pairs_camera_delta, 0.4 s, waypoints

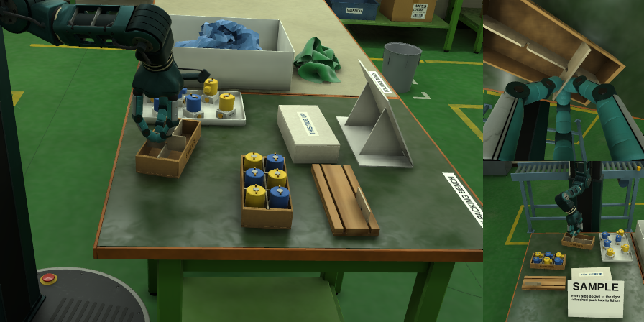R -169 -53 1145, -9 89 45, -15 44 -89, 0, tips 0 -11 152, 6 3 152, -5 3 152. Base. Camera 586, 7 -87 -49

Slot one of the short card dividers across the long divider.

position x=-1 y=+8 z=+5 grip=+7 thumb thumb_x=+0 thumb_y=+14 thumb_z=-8 index index_x=-19 index_y=-11 index_z=-13 middle middle_x=+20 middle_y=-12 middle_z=-14
